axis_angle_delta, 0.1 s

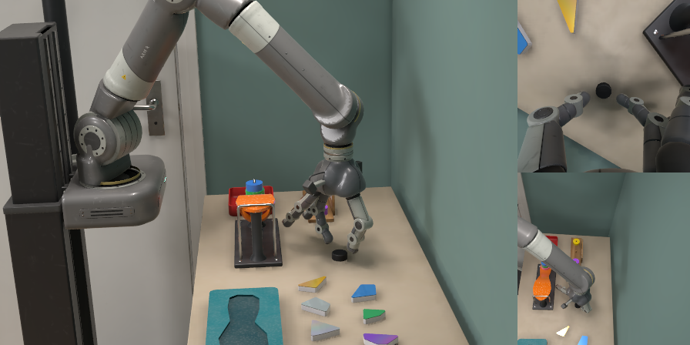R 549 -188 47, 0 0 -100, -66 75 0, 46, tips 0 -36 176, 30 124 158, 0 33 178, -30 123 158. Camera 374 -1842 755, 1 95 -32, 100 -2 -4

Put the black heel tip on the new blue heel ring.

position: 0.0 -0.1 -0.6; gripper: 4.2; thumb: 0.0 0.2 0.0; index: 0.0 0.1 0.0; middle: 0.0 -0.2 0.0; ring: 0.0 0.1 -0.1
